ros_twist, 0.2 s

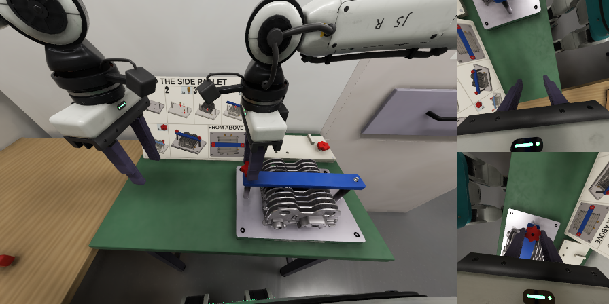R 375 -75 172, 0 0 -100, 100 1 0, 40. L 376 162 194, 0 0 -100, -97 23 0, 57. Base. Head -4 46. Camera 150 -6 460, 70 -5 -72, -7 -100 0

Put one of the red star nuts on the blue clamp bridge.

right_twist: {linear: {x: -0.001, y: -0.001, z: -0.033}, angular: {x: 0.00, y: 0.00, z: 0.00}}
right_gripper: {position: 0.030}
left_twist: {linear: {x: 0.000, y: 0.000, z: 0.000}, angular: {x: 0.00, y: 0.00, z: 0.00}}
left_gripper: {position: 0.057}
cmd_vel: {linear: {x: 0.000, y: 0.000}, angular: {z: 0.00}}
head: {pan: 0.00, tilt: 0.00}
